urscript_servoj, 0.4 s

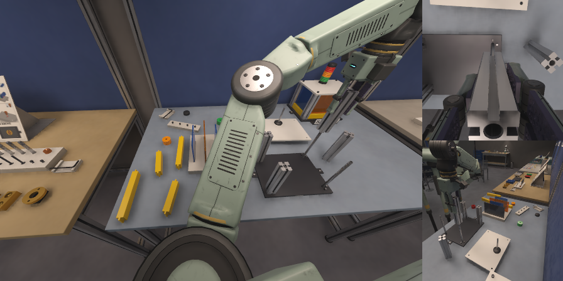R joints 30 119 82 55 69 112 -80, 504 -516 263, -1 0 -100, -20 -98 0, 30. Torso joints 617. Base. Camera 235 -22 500, 69 -19 -70, -27 -96 0
servoj([0.5202, 2.0693, 1.4289, 0.9665, 1.2038, 1.9552, -1.3967])
rq_move(192)
set_torso([0.617])
set_base([0.000, 0.000, 0.0000])

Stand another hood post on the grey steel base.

servoj([0.5079, 2.0595, 1.4292, 0.9931, 1.2048, 1.9399, -1.4067])
rq_move(213)
